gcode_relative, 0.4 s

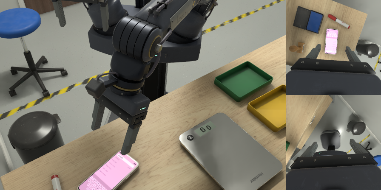R 434 -99 231, 0 0 -100, 0 -100 0, 110. L 713 47 136, 33 -21 -92, -53 -85 0, 84. Camera 1050 187 627, -69 -14 -71, -19 98 0

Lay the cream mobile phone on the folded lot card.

M2
